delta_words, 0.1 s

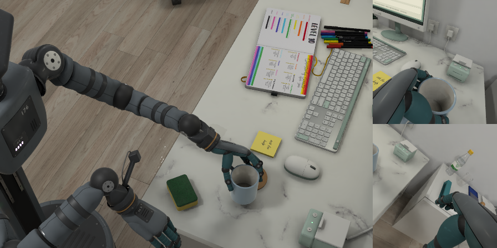R -106 1260 615, 0 100 0, 90 0 -43, 96, tips 15 -12 123, 21 106 124, 4 106 125, -13 107 122, -28 104 102. L 129 1361 820, 25 67 -70, -94 0 -33, 71, tips 15 -5 125, 20 -90 125, 4 -91 125, -12 -89 122, -28 -88 109. Camera 1459, -2 80 60, 100 2 0

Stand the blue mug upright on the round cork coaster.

R right 0 L right 17 away 39 close 15t502462494i500521499m501512499r500506500l500500500
